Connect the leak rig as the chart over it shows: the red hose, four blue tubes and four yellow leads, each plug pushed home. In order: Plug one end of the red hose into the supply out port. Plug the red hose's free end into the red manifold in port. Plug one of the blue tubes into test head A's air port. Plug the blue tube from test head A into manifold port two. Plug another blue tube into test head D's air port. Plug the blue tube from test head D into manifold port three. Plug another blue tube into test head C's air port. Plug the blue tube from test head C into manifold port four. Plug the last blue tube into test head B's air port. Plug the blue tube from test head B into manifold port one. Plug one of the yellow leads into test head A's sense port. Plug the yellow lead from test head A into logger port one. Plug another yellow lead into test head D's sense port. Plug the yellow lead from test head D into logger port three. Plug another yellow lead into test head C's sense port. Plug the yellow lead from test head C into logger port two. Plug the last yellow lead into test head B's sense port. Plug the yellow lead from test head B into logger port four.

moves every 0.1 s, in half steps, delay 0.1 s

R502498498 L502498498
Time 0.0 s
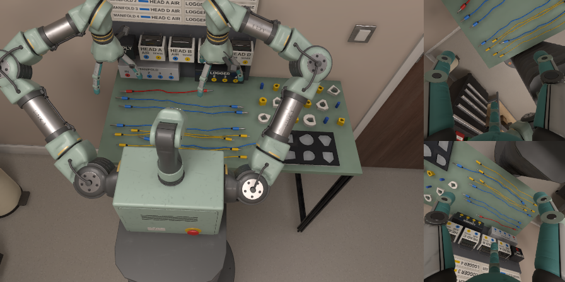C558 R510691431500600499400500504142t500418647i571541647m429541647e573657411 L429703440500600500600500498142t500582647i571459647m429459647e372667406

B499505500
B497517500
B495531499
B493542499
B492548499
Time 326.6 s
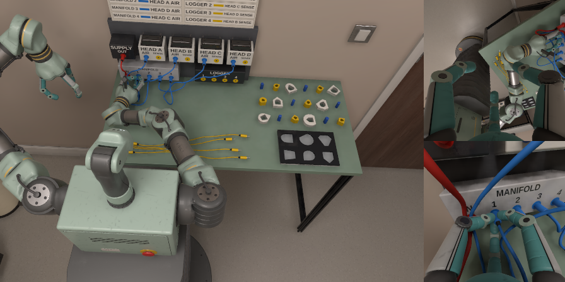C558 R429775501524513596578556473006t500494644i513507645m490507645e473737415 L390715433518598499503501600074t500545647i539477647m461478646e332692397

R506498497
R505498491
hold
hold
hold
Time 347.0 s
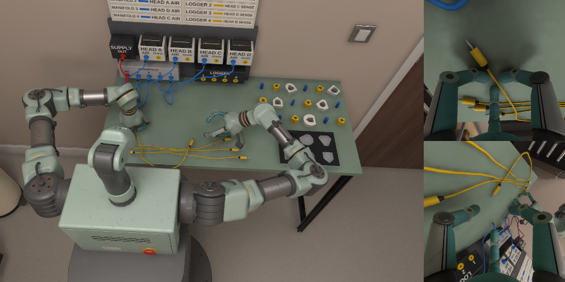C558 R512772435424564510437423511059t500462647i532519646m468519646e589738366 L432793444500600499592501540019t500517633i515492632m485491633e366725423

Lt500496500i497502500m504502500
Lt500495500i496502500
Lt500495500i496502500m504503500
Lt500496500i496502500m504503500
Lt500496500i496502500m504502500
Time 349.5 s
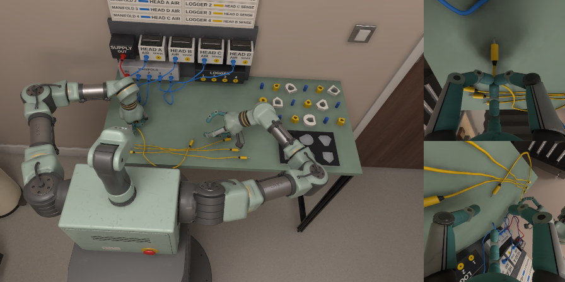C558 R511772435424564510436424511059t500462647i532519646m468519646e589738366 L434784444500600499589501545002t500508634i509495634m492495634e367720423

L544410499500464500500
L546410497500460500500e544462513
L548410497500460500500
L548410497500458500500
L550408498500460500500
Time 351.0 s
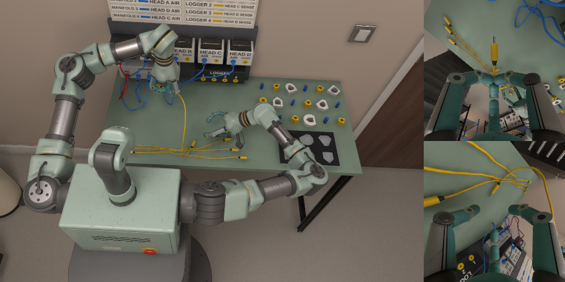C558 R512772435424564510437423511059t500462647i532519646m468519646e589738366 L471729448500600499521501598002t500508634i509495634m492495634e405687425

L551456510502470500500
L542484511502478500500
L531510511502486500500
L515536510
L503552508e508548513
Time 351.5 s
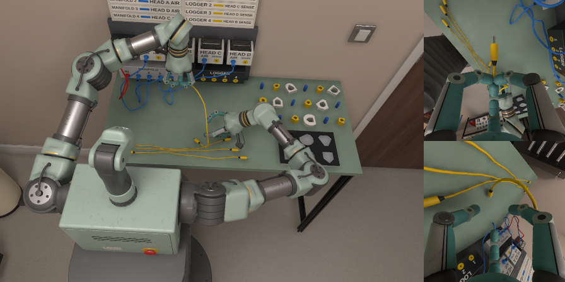C558 R512772435424564510437423511059t500462647i532519646m468519646e589738366 L482724451500600499503501600002t500508634i509495634m492495634e419682421

L488562503
L478568501
L464570498
L455572495
L449572492
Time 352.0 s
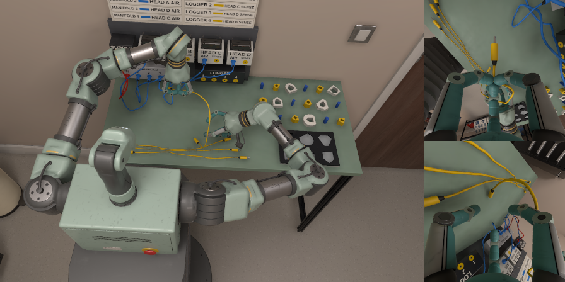C558 R512772435424564510437423511059t500462647i532519646m468519646e589738366 L478738452500600500503500600002t500508634i509495634m492495634e415692425

L451568492
L465548494
hold
hold
hold
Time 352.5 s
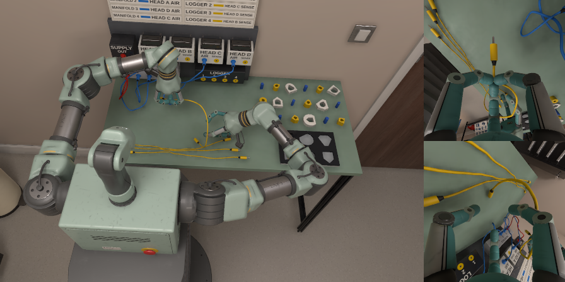C558 R511772435424564510436424511059t500462647i532519646m468519646e589738366 L471750451500600499503500600002t500508634i509495634m492495634e405702428

hold
hold
L479524496
L463550496
L449572496
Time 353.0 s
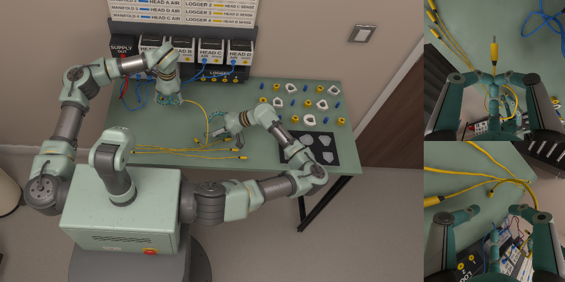C558 R512772435424564510437423511059t500462647i532519646m468519646e589738366 L470752451500600500503500600002t500508634i509495634m492495634e404703428

L445574494
L443572494
L443570494
L443568496e447562494
L443566496e449558492
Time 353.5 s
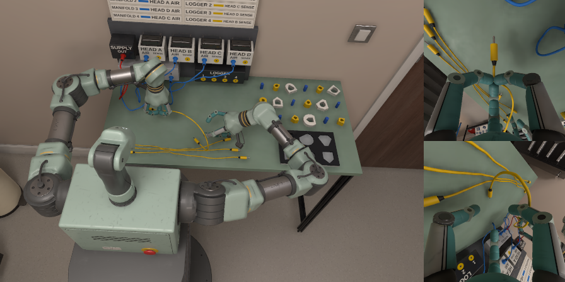C558 R511772435424564510437423511059t500462647i532519646m468519646e589738366 L458768451500600500503500600002t500508634i509495634m492495634e392714429

L443566496
L443566496
L445564494
L447558496
L451550498
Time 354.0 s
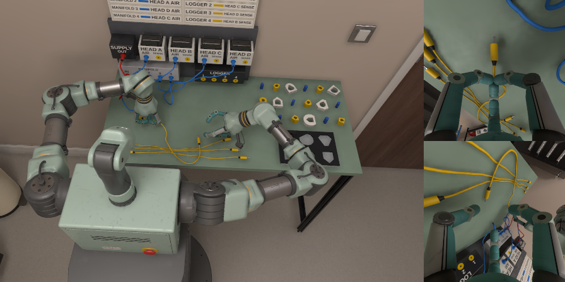C558 R512772435424564510437423511059t500462647i532519646m468519646e589738366 L446783450500600499503501600002t500508634i509495634m492495634e381726427

L458542499
L462534498
L466526500
L476516499t500500498i498501497m501502497
Lt500508499i505497499m494497499
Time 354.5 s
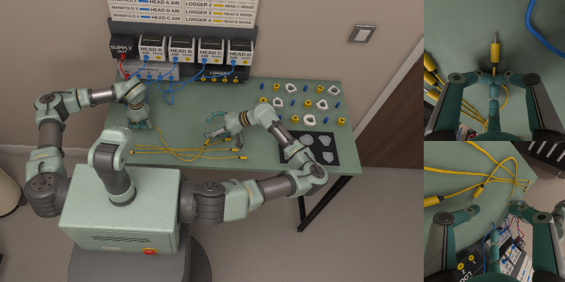C558 R512772435424564510437423511059t500462647i532519646m468519646e589738366 L438792450500600499503501600002t500508634i509495634m492495634e373731424

Lt500514500i510494499m489494499
Lt500514500i511493500m488494500
Lt500508500
Li503498500m497498500
hold
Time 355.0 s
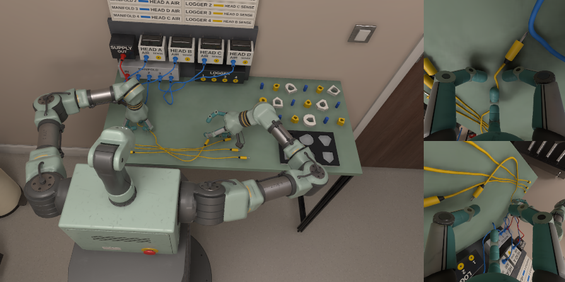C558 R512772435424564510437423511059t500462647i532519646m468519646e589738366 L437793450500600499503501600029t500523633i519489632m481489632e372732423

Lt500499500
Lt500499500
L500494498
L506476497
L514456496t500496500i497502500m503502500
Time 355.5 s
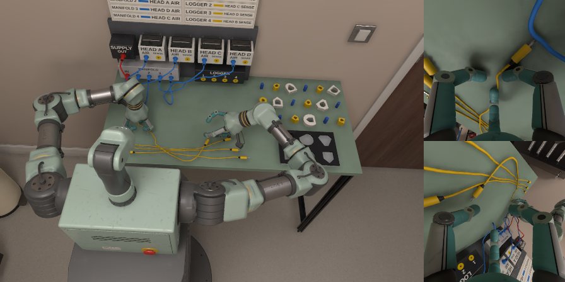C558 R512772435424564510437423511059t500462647i532519646m468519646e589738366 L437792450500600499503501600029t500523633i520488632m481488632e372732423

L530446497t500495500i496502500m504503500
L546450495t500499500i498501500m501501500
L560462493t500499499i497502499m503502499
L570474492t500499500i499501500m501501500
L579484491t500499499i498501499m502502499
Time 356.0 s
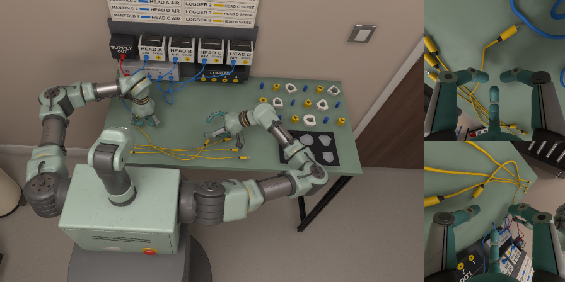C558 R512772435424564510437423511059t500462647i532519646m468519646e589738366 L446783450500600500503500600021t500519632i516491632m484491632e378726426

L587488490t500497499i496502498m504502498
L593490489t500499500i499501500m501500500
L591490488t500498499i497502499m503501499
L563494491t500501501i502499502m498499502
hold
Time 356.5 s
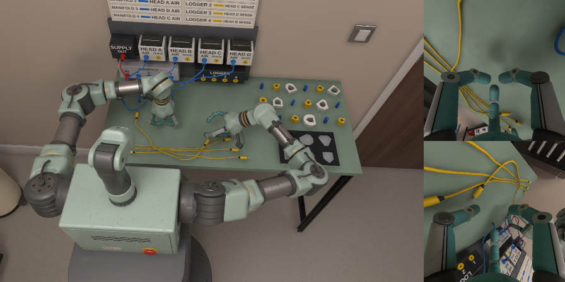C558 R512772435424564510437423511059t500462647i532519646m468519646e589738366 L465781448500600499503501600015t500517631i513492631m487492631e396724429

hold
hold
hold
L485498492500514498500
L470498487500530500500e472504499
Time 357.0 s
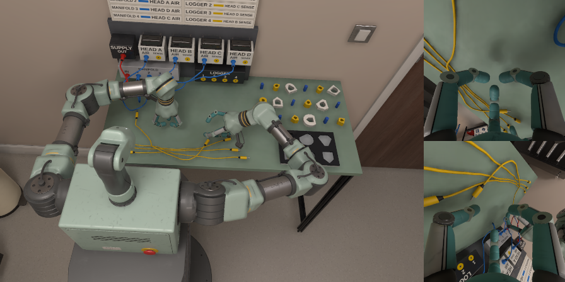C558 R511772435424564510436424511059t500462647i532519646m468519646e589738366 L467781448500600499503501600019t500518633i515491633m485491633e400724429

L456498483500542500500
L452498481500544500500
L452498483500544500500
L454498483500544500500
L454498483500546500500
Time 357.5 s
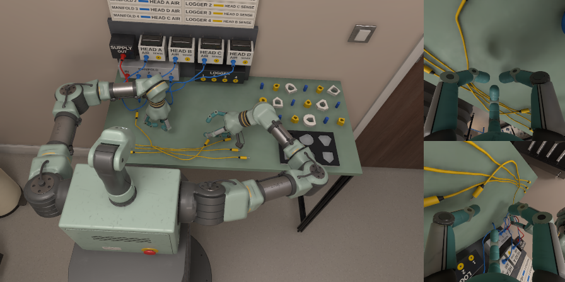C558 R511772435424564510437423511059t500462647i532519646m468519646e589738366 L460781445500600500530500595019t500518633i515491633m485491633e391724428

L454498483500546500500
L452498485500544500500
L452500483500544500500
L452500483498544500500
L456498483498542500500
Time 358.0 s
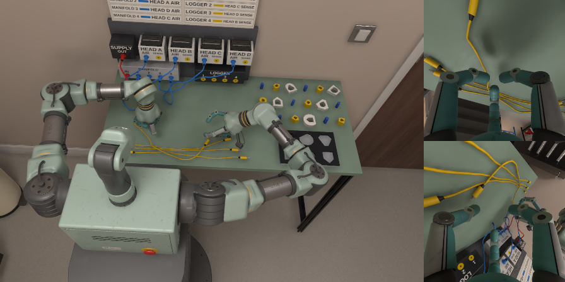C558 R512772435424564510437423511059t500462647i532519646m468519646e589738366 L449781442500600500563500578019t500518633i515491633m485491633e381721427

L468496488500530500500
hold
hold
hold
L498518496500502500500
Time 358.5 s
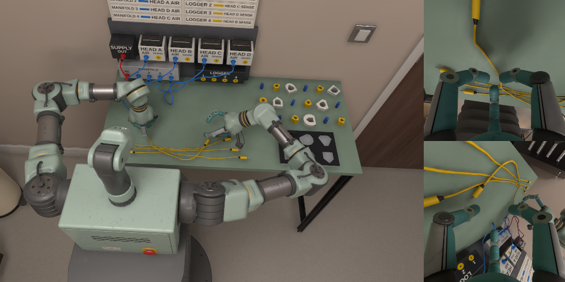C558 R512772435424564510437423511059t500462647i532519646m468519646e589738366 L444781440500600500575500566019t500518633i515491633m485491633e375719426

L497538492
L495552491500504500500
L495548491
L495540494
L498530496500502500500
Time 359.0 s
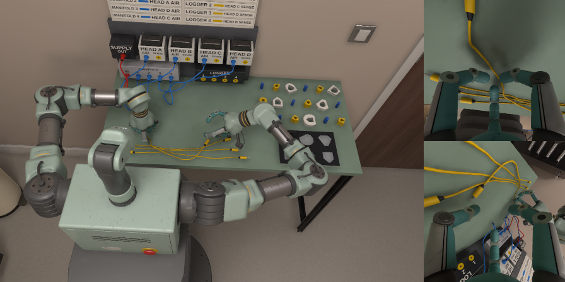C558 R512772435424564510436424511059t500462647i532519646m468519646e589738366 L444789439500600499576501565019t500518633i515491633m485491633e375724426

L498518496
hold
L498502498
Lt500495500i496503500m504503500
hold
Lt500495500i496502500m504502500
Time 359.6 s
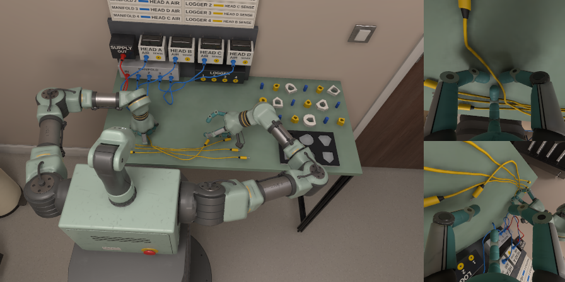C558 R512772435424564510437423511059t500462647i532519646m468519646e589738366 L444793439500600499577501564017t500516632i514492633m486492633e375727425

Lt500496500i496502500m504502500
Lt500496500i496502500m504502500
L498500496t500496500i496502500m504502500
Lt500496500i496502500m504502500
Lt500495500i496502500m504502500
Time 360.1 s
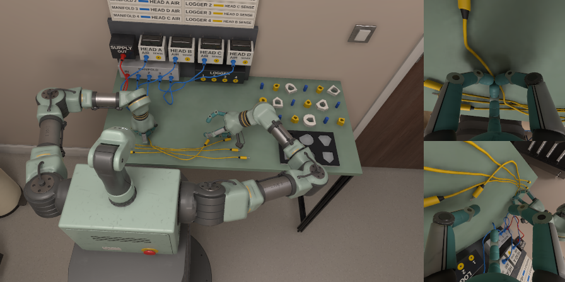C558 R512772435424564510437423511059t500462647i532519646m468519646e589738366 L444793439500600499577501564004t500510632i509495632m491495632e375727425

Lt500497500i495503500m505503500
Lt500498498i497502498m503502498
Lt500495496i494504495m506504495
Li493504495m507504495
L502498502500498500500
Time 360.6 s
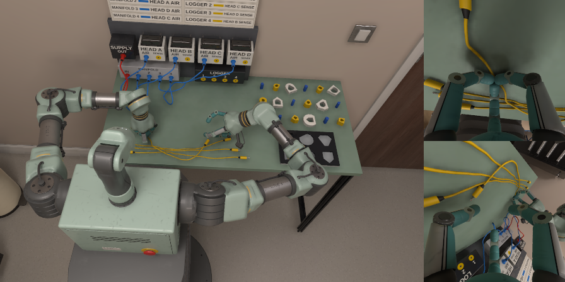C558 R512772435424564510437423511059t500462647i532519646m468519646e589738366 L444793439500600499577501564002t500509633i508496633m492496633e375727425

L509490509500494500500
L520486518500488500500
L527484525500482500500
L534486530500476500500
L536490534500470498500
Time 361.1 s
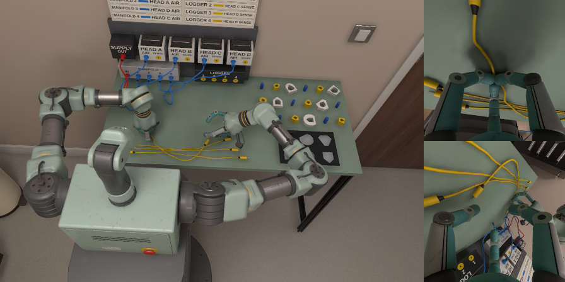C558 R512772435424564510437423511059t500462647i532519646m468519646e589738366 L447791442499600499573501569001t500508633i508496634m492495634e378726426

L536496536502468498500
L536502536502470500500
L534506532502476500500
L529510529500482500500
L520510520t500496497i495502496m505503496
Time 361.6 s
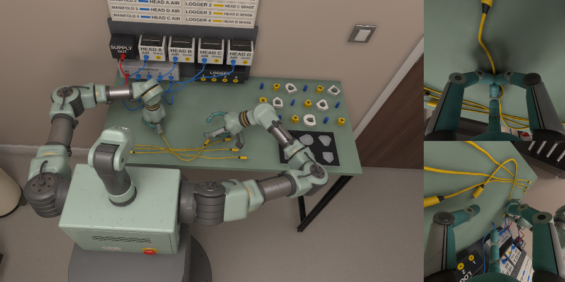C558 R512772435424564510436424511059t500462647i532519646m468519646e589738366 L455791450500600499556501583001t500508633i508496634m492495634e388727428

L511506511500494500500t500502498i501499497m499500497
Lt500509499i507495499m493496499
Lt500511500i509494500m491495500
Lt500509501i508495501m492495501
hold
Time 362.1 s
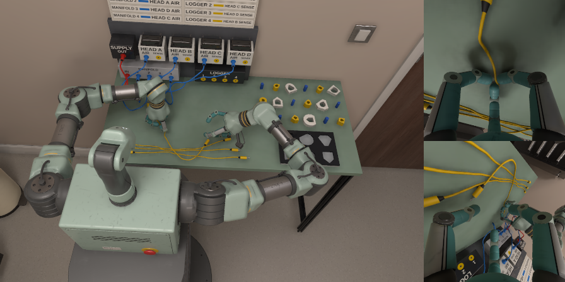C558 R512772435424564510436423511059t500462647i532519646m468519646e589738366 L458793453500600499552501586014t500516632i513493632m487493632e392728428

Lm498499500
hold
hold
hold
L498488496
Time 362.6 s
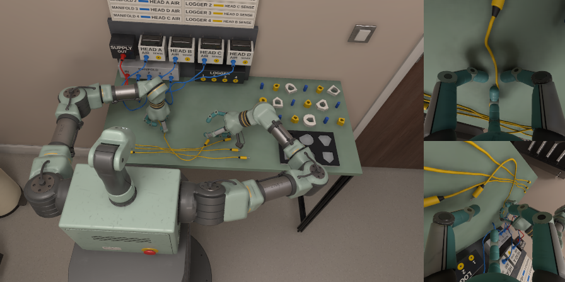C558 R512772435424564510437423511059t500462647i532519646m468519646e589738366 L458793453500600499552501585024t500520633i517490633m483490633e392728428

L502470496
L507456491t500498499i498501499m502501499e508482503
L516454484t500496498i495503497m504503497
L526460477t500498499i499501499m501501499
L535468472t500498499i497502499m503502499
